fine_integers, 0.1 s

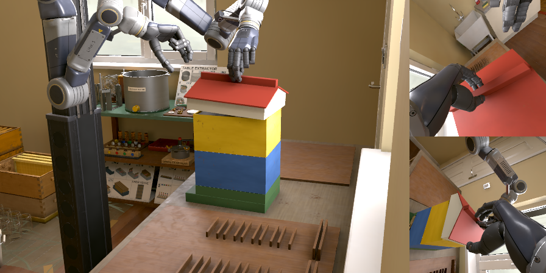R 386 -57 425, 51 18 -84, 12 95 28, 60, tips 15 9 125, 24 84 125, 6 84 125, -10 41 66, -21 39 60. L 517 53 378, 2 -3 -100, -18 98 -3, 12, tips 15 -34 124, 25 -60 125, 7 -61 125, -10 -43 56, -22 -42 51. Base. Camera 1162 -1163 605, -51 81 -28, 85 53 -2
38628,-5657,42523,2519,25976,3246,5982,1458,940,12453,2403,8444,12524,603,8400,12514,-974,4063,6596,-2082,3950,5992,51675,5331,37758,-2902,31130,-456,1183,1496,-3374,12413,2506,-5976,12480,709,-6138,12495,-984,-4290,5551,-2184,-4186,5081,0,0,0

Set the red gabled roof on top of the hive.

38723,-2082,43091,1206,25861,3112,6017,1465,908,12453,2400,8464,12525,599,8419,12517,-975,4064,6565,-2063,3951,6006,51645,5333,37921,-2903,31129,-460,0,1874,-6775,10811,2130,-4387,11784,551,-4540,11699,-995,-4313,5518,-2116,-4107,5162,-7,-25,-2
